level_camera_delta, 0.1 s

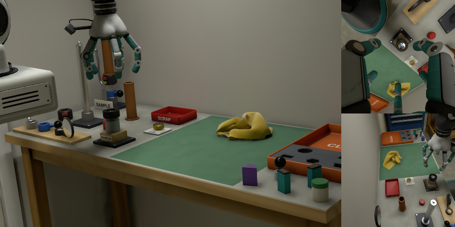R -178 261 1500, 0 100 0, 79 0 62, 110, tips 0 -68 147, 58 -19 147, 36 49 147, -36 49 147, -58 -19 147. Base. Camera 469, -2 25 97, 100 8 0

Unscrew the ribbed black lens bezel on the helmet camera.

R491513507501550501482t500509500i489503500m493491500r507491500l511503500
